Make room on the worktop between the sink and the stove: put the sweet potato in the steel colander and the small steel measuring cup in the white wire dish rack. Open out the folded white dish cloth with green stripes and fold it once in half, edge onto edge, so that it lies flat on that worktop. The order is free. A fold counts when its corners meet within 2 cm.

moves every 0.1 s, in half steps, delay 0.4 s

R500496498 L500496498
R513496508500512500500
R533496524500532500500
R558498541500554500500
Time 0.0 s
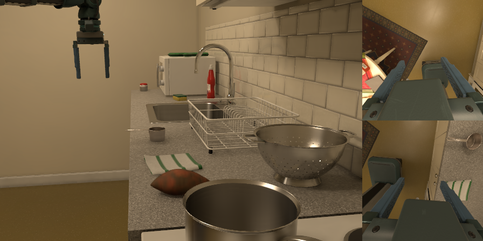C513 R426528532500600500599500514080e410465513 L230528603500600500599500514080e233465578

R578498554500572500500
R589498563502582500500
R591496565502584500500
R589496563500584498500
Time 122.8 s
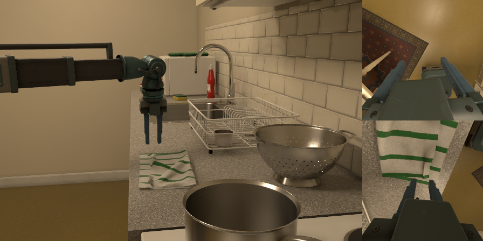C513 R475581518496599514403500477027e456519496 L230581603500600500599500514080e234519578

hold
hold
hold
hold
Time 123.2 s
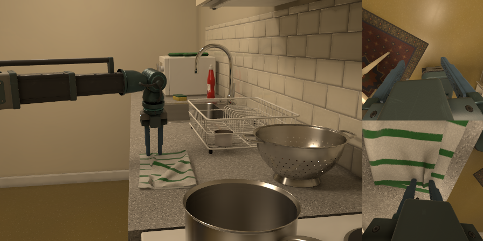C513 R475590518496599514403500477027e456528497 L230591603500600500599500514080e234528578

hold
R500498498500500500493
hold
R497498496500500500486
R497496496
R498496498500502500490
R500496498500500500494
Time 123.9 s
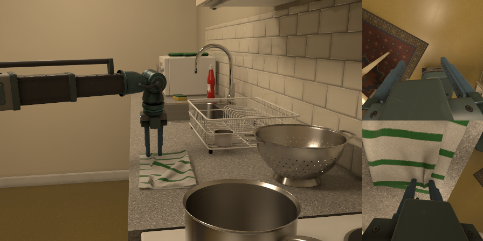C513 R475590518497599514403500477027e456528497 L230591603500600500599500514080e234528578

R500496498500500500494
R500496498500500500495
hold
hold
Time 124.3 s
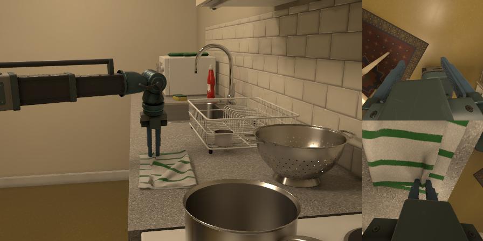C513 R475590518496599514403500477013e456528497 L230591603500600500599500514080e234528578

R498494498510502485500
R496486499520504471500
R490472499529506458500
R489460506532510453500
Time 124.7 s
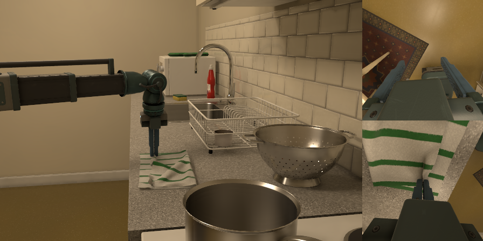C513 R475590518496599514403499478002e456528497 L230591603500600500599500514080e234528578

R474466518524516471500
R465488525512520496500
R473518522489516526500
R483532512473508544500
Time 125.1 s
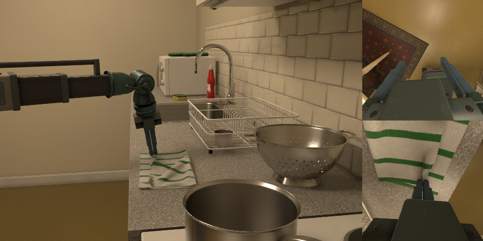C513 R475589518510597523403514480002e444528490 L230591603500600500599500514080e234528578

R495526505471502544500
R496512501478500535500
R496502499488500520500
hold
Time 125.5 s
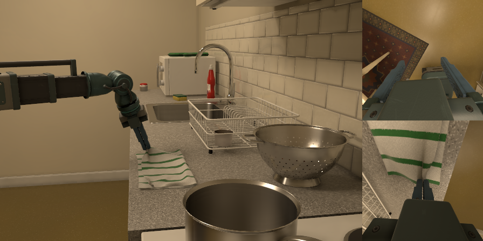C513 R469586522523593530403526494002e434528490 L230591603500600500599500514080e234528578

hold
R499492496510500485500
R501482496522502469500
R505464493536504453500
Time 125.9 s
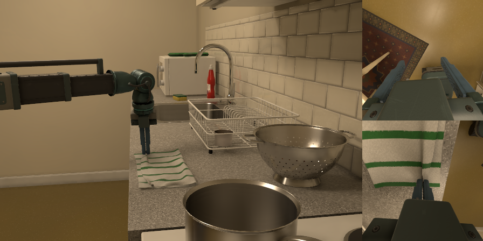C513 R468590523500599515400501493002e448528501 L230591603500600500599500514080e234528578

R511440492543504442500
R519416487546502435500
R522404485543502440500
R508436487525500462500
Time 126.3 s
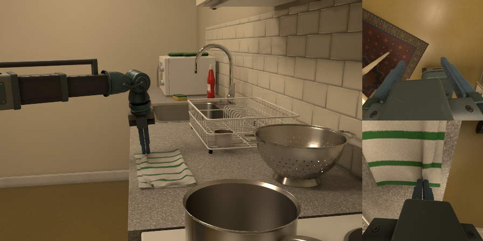C513 R469589523509597521401511494002e442528496 L230591603500600500599500514080e234528578

R489484495503496490500
R476542505479494523500
R469576508462494547500
R473580508455494560500
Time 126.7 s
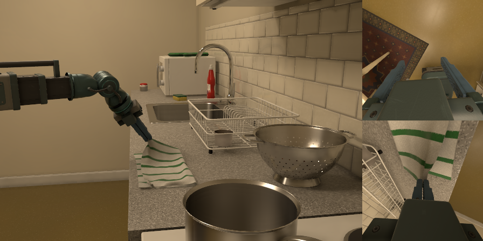C513 R472575521546575548413550505002e422528479 L230591603500600500599500514080e234528578

R478562503454494563500
R486538500462496551500
R492516499473496538500
R496504497485498522500
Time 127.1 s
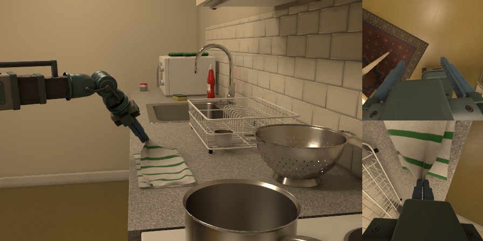C513 R468581522536584541409541498002e424528483 L230591603500600500599500514080e234528578

hold
hold
R498496498500500500514
R500496498500500500528
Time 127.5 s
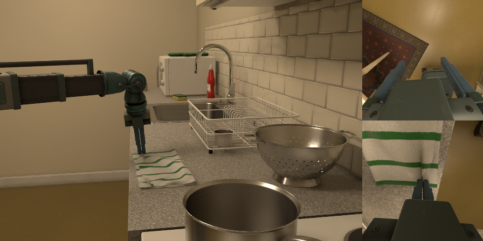C513 R465590523502599517401504488002e443528498 L230591603500600500599500514080e234528578

hold
R500496498
hold
hold
R498496498
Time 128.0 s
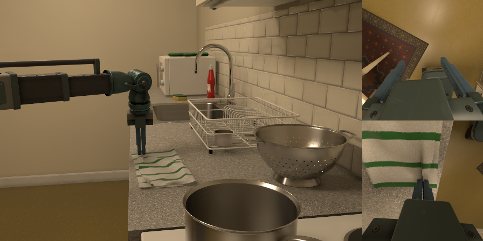C513 R465590523498599514401500488002e445528500 L230591603500600500599500514080e234528578

hold
hold
hold
R500492498 L500492498
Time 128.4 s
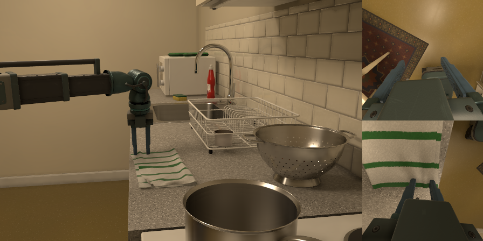C513 R465590523498599514401500488030e445528500 L230591603500600500599500514080e234528578

R500478498e500482500 L500478498e500482500
R500460498e500466500 L500462498e500466500
R497448496e498456498 L498450498e500456500
R497448496e498454498 L498448498e500454500
R498456498e500460500 L498456498e500460500
R500472498e500476500 L500474498e500476500
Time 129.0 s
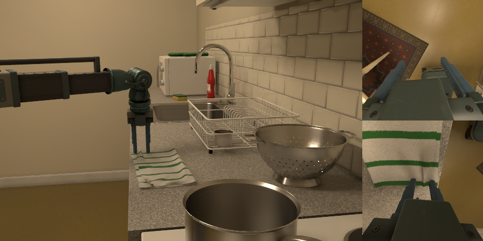C513 R465588523498599514401500488030e445527500 L230589603500600500599500514080e234527578

L500490498
hold
hold
hold
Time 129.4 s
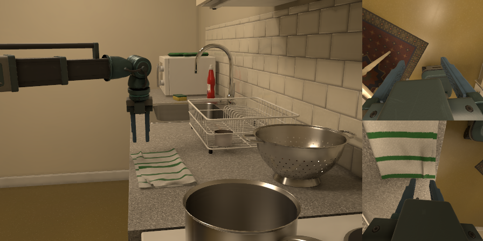C513 R465579523498599514401500488030e445517500 L230579603500600500599500514080e234517578

R523500505484492502482
R542502511470484502500
R536500509476488501500
R512496500490496501500
L497496496
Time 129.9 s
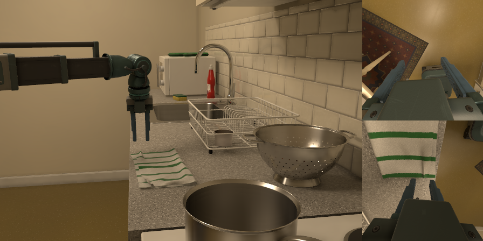C513 R465579523498599514401500488030e445516500 L230579603500600500599500514080e234516579

hold
hold
hold
R500502498 L497502496
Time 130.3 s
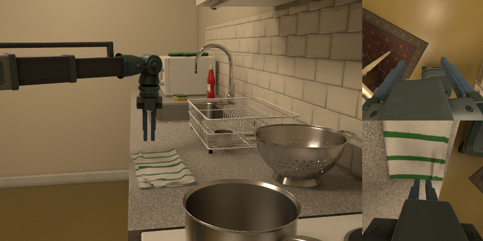C513 R471579525496600499402496481013e453516511 L230579603500600500599500514080e234516579

R500514498e500518500 L497516496e500518500
R500532498e500534500 L498532498e500534500
R498544498e498544500 L500544498e500544500
R498546498e498546500 L500546498e500546500
R498538498e500540500 L500538498e500540500
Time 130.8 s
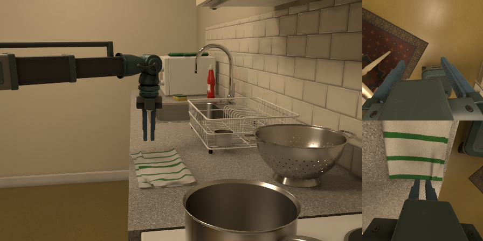C513 R471579524496600499402496481012e453517511 L230579603500600500599500514080e234517578

R500520498e500524500 L498520498e500524500
hold
hold
hold
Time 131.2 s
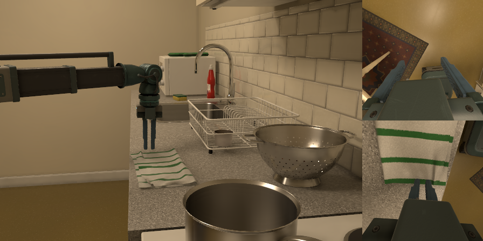C513 R471588525496600499402496481012e453525511 L230588603500600500599500514080e234525578

L500498498
R499498496500500500510
R496498497
R491498495500500500519
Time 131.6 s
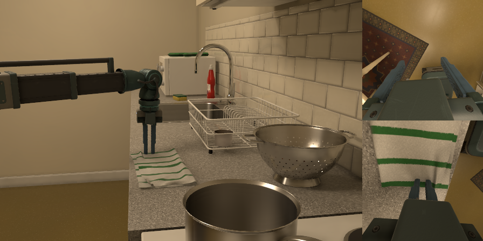C513 R471591525496600499402496481012e453528511 L230591603500600500599500514080e234528578

R489498495
R487498496500500498528
R487498496
R487498496500500500511
R487498496
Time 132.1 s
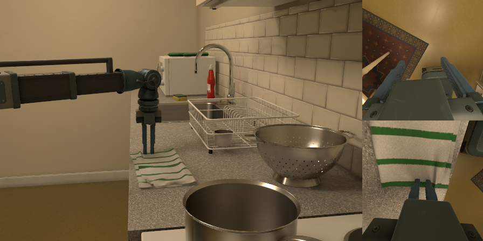C513 R470591524497600499402497481018e452528510 L230591603500600500599500514080e234528578

R489498495500500500500
R489498495
L500498498
hold
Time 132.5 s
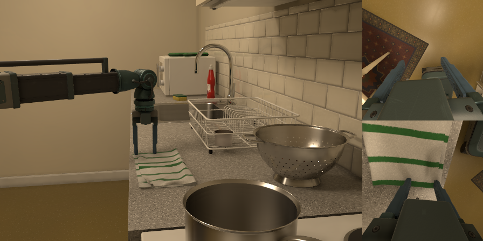C513 R468591524498600499402498481050e449528510 L230591603500600500599500514080e234528578

hold
R504498499500502502500
R512498500500504502500
R520498501500506502500
R524498501500508500500
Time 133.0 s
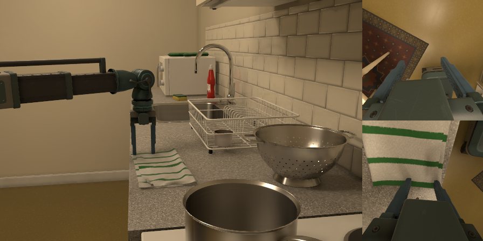C513 R466591523499600499402499481050e447528509 L230591603500600500599500514080e234528578

R524498501500508500500
R518498500500506502500
R510498499
hold
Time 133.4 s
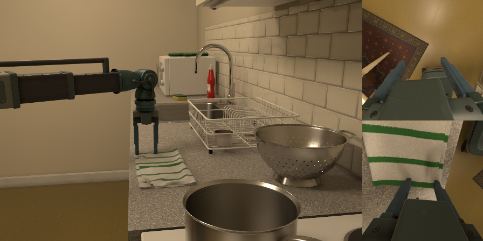C513 R469591524498600500401498484050e450528510 L230591603500600500599500514080e234528578

hold
L500496498
R500488498e500490502 L500486498e500490500
R500470498e500474502 L500470498e500474500
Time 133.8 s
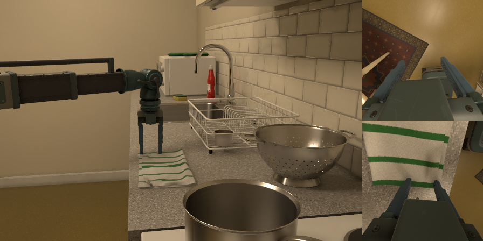C513 R472591524498600500401498488050e453528510 L230591603500600500599500514080e234528578

R500454498e500460502 L500454498e500460500
R499448496e500454502 L497450496e500454500
R498454498e498458500 L498456498e500458500
R498470498e498474502 L498472498e500474500
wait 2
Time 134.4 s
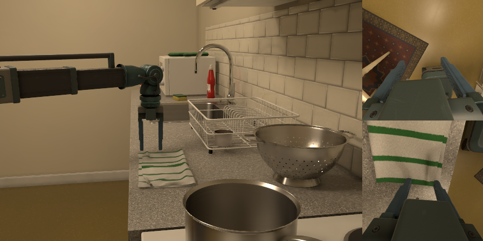C513 R473586524498600500401498488050e453523510 L230586603500600500599500514080e234523578

hold
hold
R505496473500500500462
R509496444
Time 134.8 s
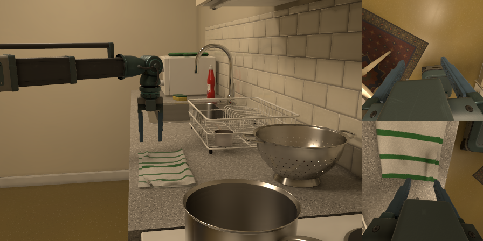C513 R472580524498600500401497488050e453517510 L230580603500600500599500514080e234517578

R513496418
R516496403500502500500
R519496397
R519496397
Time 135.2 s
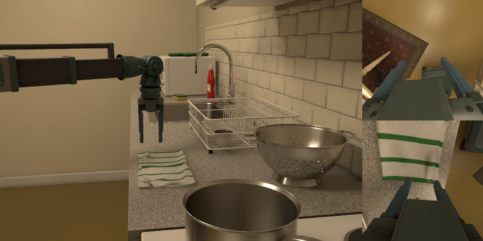C513 R473580521497600499401497488050e454517509 L230580603500600500599500514080e234517578

R519496397
R519496397
R519496397
R519496397498502502500
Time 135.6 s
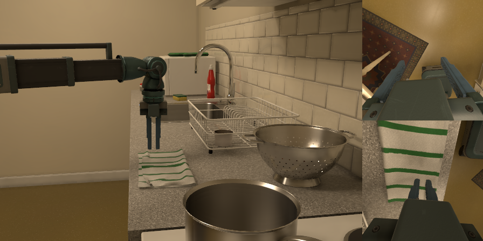C513 R477580502497600500401497489012e456517492 L230580603500600500599500514080e234517578

R519496397
R519496401
R515496417
R510496440
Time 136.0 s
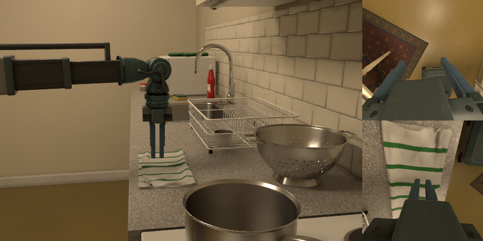C513 R481580480497600500401497489012e459517474 L230580603500600500599500514080e234517578

R504496467
hold
hold
hold
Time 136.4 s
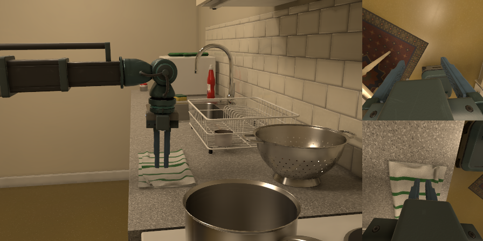C513 R485580463496600500401496489012e463517458 L230580603500600500599500514080e234517578

R500502498 L500502498
R500514498e500518500 L500516498e500518500
R500532498e500534500 L498532498e500534500
R498542498e500544500 L498544498e500544500
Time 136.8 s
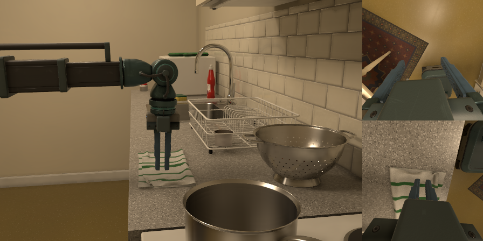C513 R485580459496600499401496489012e463517455 L230580603500600500599500514080e234517578

R498542498e500546500 L498544498e500546500
R498532498e500534500 L498532498e500534500
R498514500e500518500 L498514498e500518500
hold
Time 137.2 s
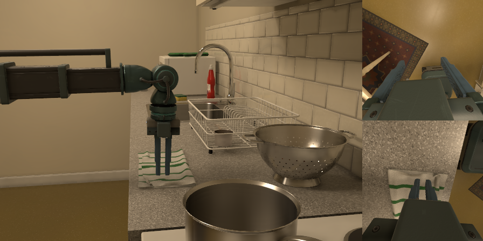C513 R486585459496600499401496490012e464521455 L230585603500600500599500514080e234521578

hold
R500498498
L500498498
R498498498500500500511
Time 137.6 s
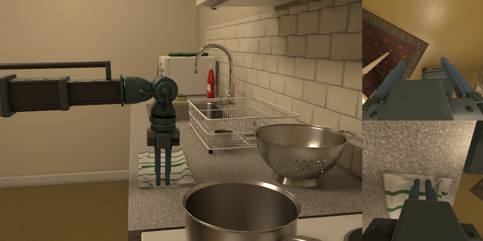C513 R485591459496600499401496490012e463528455 L230591603500600500599500514080e234528578

R494498499
R490498497502500500523
R486498498
R486498498500500498524
R486498498500500498500
R486498498500500500511
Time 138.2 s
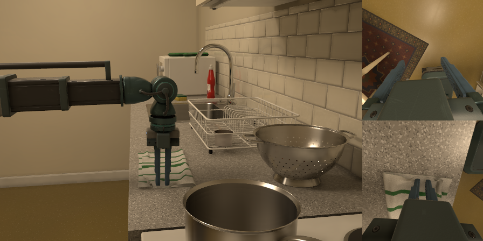C513 R485591459497600499401497490012e463528455 L230591603500600500599500514080e234528578

R485498496
R486498498500500500512
R483498496
R486498498
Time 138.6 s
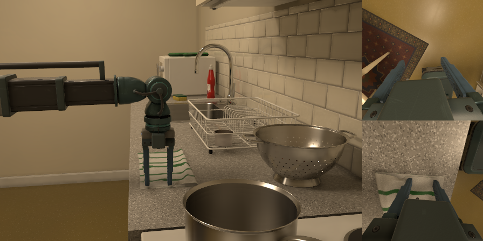C513 R482591459498600499401498490046e459528454 L230591603500600500599500514080e234528578

R490498497500500502497
hold
R498498498500500502496
hold
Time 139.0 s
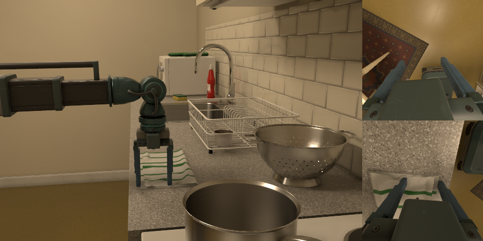C513 R480591459499600499401499490069e456528454 L230591603500600500599500514080e234528578

R498498498500500502503
hold
hold
R498494498 L500494498
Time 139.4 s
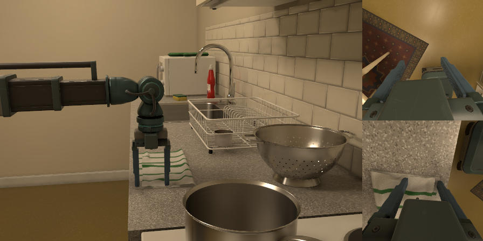C513 R479591458499600499401499490065e455528454 L230591603500600500599500514080e234528578

R498482498e500484500 L500482498e500484500
R498464498e500468500 L500464498e500468500
R498448498e500456500 L498450498e500456500
R498440498e500452500 L498442498e500452500
R498440498e500454500 L498440498e500454500
R498442498e498454498 L500442498e500454500
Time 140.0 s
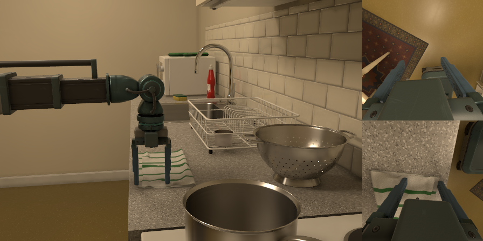C513 R479589458498600499401498490068e455527454 L230589603500600500599500514080e234527578

R498452498e498454498 L500452498e500454500
R500470498e498472498 L500470498e500472500
hold
L498500500
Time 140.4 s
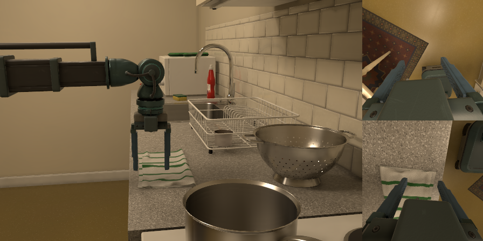C513 R478579458498600499401498490068e455517454 L230579603500600500599500514080e234517578

hold
L498498498
hold
R498492498 L498492498
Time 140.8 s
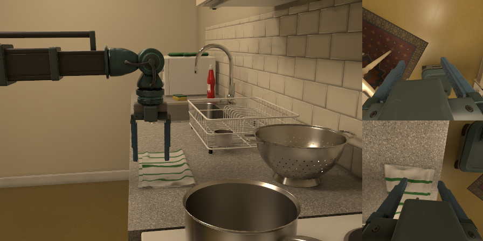C513 R479574458498600499401498490068e456511454 L230574603500600500599500514080e234511578

R498482498e498484500 L498482498e500484500
R498468498e498470500 L498468498e500470500
R498454498e498460500 L500454498e500460500
R498442498e498454500 L500442498e500454500
R500436498e498454500 L500436498e500454500
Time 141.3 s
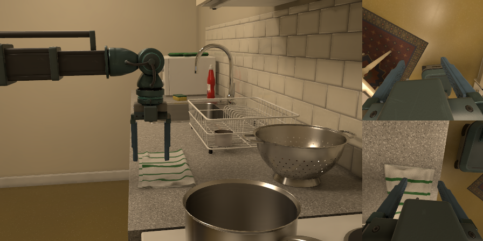C513 R479573458498600499401498490068e456511454 L230573603500600500599500514080e234511578

R500436498e500454500 L498438498e500454500
R498440498e498454498 L498440498e500454500
R498438498e498454498 L498438498e500454500
R498440498e498454498 L498440498e500454500
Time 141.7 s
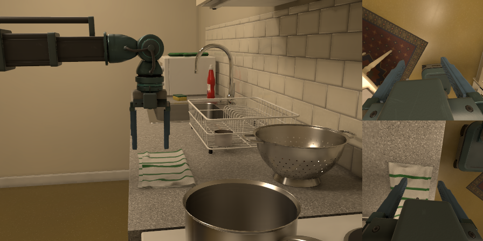C513 R478565458498600499401498490068e455503454 L230565603500600500599500514080e234503578

R500440498e498454498 L500440498e500454500
R500440498e498454498 L500440498e500454500
R498440498e498454498 L498440498e500454500
R498438498e498454498 L498440498e500454500
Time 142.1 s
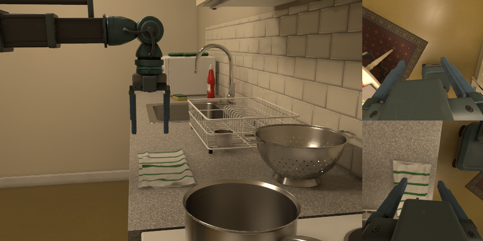C513 R479555459498600499401498490068e455493454 L230555603500600500599500514080e234493578

R498440498e498454498 L498442498e500454500
R498448498e498454498 L500448498e500454500
R498462498e498464498 L500462498e500464500
R500480498 L497480496
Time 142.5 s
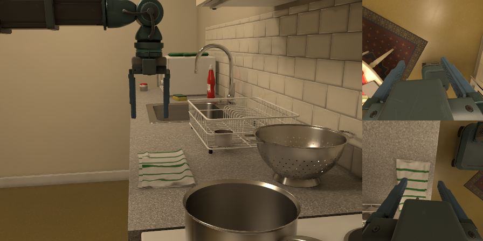C513 R479545459498600499401498490068e456483454 L230545603500600500599500514080e234483578

hold
L498500498
hold
R498498498
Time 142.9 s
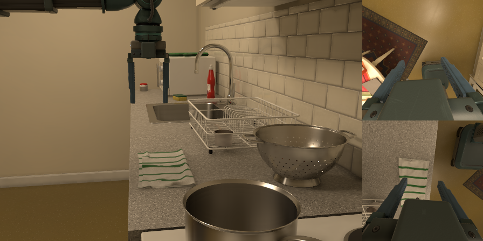C513 R478536459498600499401498490068e455474454 L230536603500600500599500514080e234474579

hold
hold
hold
hold
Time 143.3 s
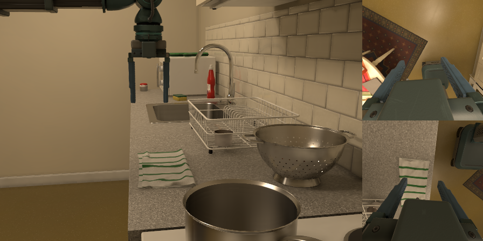C513 R479536459498600499401498490068e456473454 L230536603500600500599500514080e234473578

hold
hold
hold
hold
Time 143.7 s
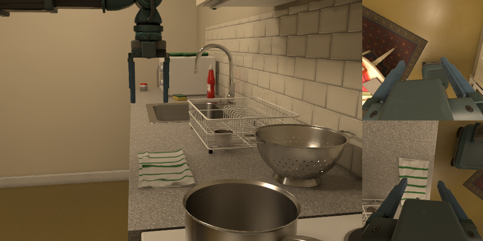C513 R479536459498600499401498490068e456474454 L230536603500600500599500514080e234474578

done
